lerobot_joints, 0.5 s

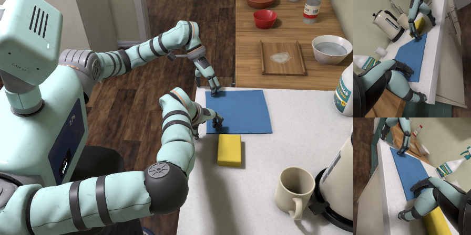R joints 106 12 -85 91 77 -72 93, 428 201 14, 2 2 -100, 76 64 3, 58, tips 12 5 105, 18 75 106, 3 75 105. L joints 8 56 25 114 115 -105 9, 415 400 13, 2 -1 -100, -77 64 -2, 57, tips 13 -4 105, 17 -75 105, 3 -74 105. Torso joints 207. Camera 472 -460 737, -14 70 -71, 99 13 -6
{"right_j1.pos": 106.3, "right_j2.pos": 12.3, "right_j3.pos": -84.8, "right_j4.pos": 90.8, "right_j5.pos": 76.8, "right_j6.pos": -72.3, "right_j7.pos": 93.0, "right_grip.pos": 72, "right_thumb_x.pos": 12.1, "right_thumb_y.pos": 4.5, "right_thumb_z.pos": 104.7, "right_index_x.pos": 17.7, "right_index_y.pos": 74.7, "right_index_z.pos": 105.6, "right_middle_x.pos": 3.4, "right_middle_y.pos": 75.0, "right_middle_z.pos": 105.0, "left_j1.pos": 8.1, "left_j2.pos": 56.3, "left_j3.pos": 25.2, "left_j4.pos": 114.4, "left_j5.pos": 114.6, "left_j6.pos": -105.4, "left_j7.pos": 8.8, "left_grip.pos": 71, "left_thumb_x.pos": 12.8, "left_thumb_y.pos": -4.4, "left_thumb_z.pos": 104.8, "left_index_x.pos": 17.1, "left_index_y.pos": -74.5, "left_index_z.pos": 105.2, "left_middle_x.pos": 3.4, "left_middle_y.pos": -73.9, "left_middle_z.pos": 104.8, "t1.pos": 206.8}

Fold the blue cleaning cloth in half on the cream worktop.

{"right_j1.pos": 107.1, "right_j2.pos": 11.6, "right_j3.pos": -85.4, "right_j4.pos": 96.2, "right_j5.pos": 72.6, "right_j6.pos": -75.5, "right_j7.pos": 101.5, "right_grip.pos": 59, "right_thumb_x.pos": 13.2, "right_thumb_y.pos": 8.4, "right_thumb_z.pos": 104.7, "right_index_x.pos": 17.6, "right_index_y.pos": 69.0, "right_index_z.pos": 105.5, "right_middle_x.pos": 3.3, "right_middle_y.pos": 69.7, "right_middle_z.pos": 104.9, "left_j1.pos": 2.8, "left_j2.pos": 51.8, "left_j3.pos": 31.7, "left_j4.pos": 117.6, "left_j5.pos": 116.2, "left_j6.pos": -103.8, "left_j7.pos": 4.2, "left_grip.pos": 58, "left_thumb_x.pos": 12.6, "left_thumb_y.pos": -9.3, "left_thumb_z.pos": 104.7, "left_index_x.pos": 17.3, "left_index_y.pos": -68.3, "left_index_z.pos": 106.0, "left_middle_x.pos": 3.6, "left_middle_y.pos": -68.7, "left_middle_z.pos": 105.7, "t1.pos": 206.0}
